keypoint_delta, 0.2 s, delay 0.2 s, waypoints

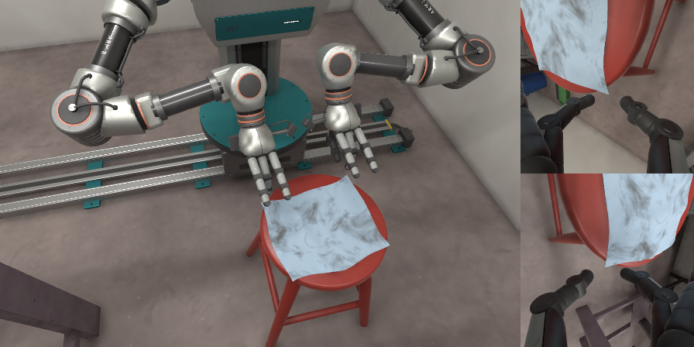R 7 643 439, 16 87 -47, 29 -50 -82, 34, tips 0 -27 145, 23 103 129, 0 25 147, -23 103 129. L 204 644 512, 16 87 -47, -28 50 82, 32, tips 0 26 145, 23 -101 131, 0 -24 146, -23 -101 131. Base. Camera 1135, 0 81 59, 100 0 0

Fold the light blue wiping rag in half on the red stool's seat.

R504514489499502504501498496t500500500i500501499m500500500r500501499 L503513487499502504501498496t500500500i500498498m500499500r500498498 B500499500
